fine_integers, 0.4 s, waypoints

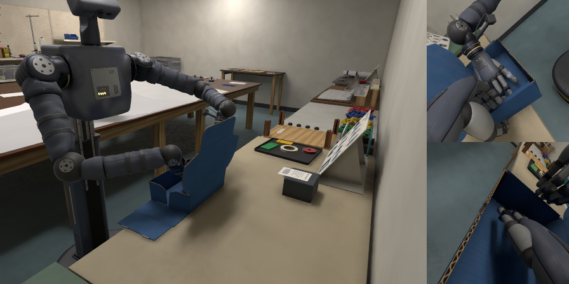R 471 48 792, 0 -1 -100, 6 100 -1, 30, tips 56 104 75, 27 144 97, 4 153 102, -18 145 97, -39 121 88. L 483 188 895, 0 -1 -100, 2 100 -1, 31, tips 15 -24 125, 21 -71 125, 4 -69 125, -12 -71 122, -27 -72 110. Base. Camera 1035 -721 1347, -48 81 -34, 85 52 3
47058,4767,79209,901,31360,-221,2993,5597,10355,7456,2677,14356,9672,395,15340,10165,-1767,14481,9748,-3941,12075,8806,48281,18827,89451,265,31400,-221,3095,1467,-2402,12461,2102,-7068,12481,402,-6926,12463,-1203,-7073,12200,-2737,-7205,10954,0,0,0

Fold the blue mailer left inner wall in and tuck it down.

47066,4579,78770,859,31420,-621,2648,5536,10351,7519,2660,14414,9636,538,14554,10963,-1764,14442,9722,-4037,12292,8489,48383,19027,87919,286,31436,8,2985,1463,-2355,12473,2103,-6741,12490,397,-7040,12516,-1200,-7068,12203,-2758,-7197,10954,-4,0,4
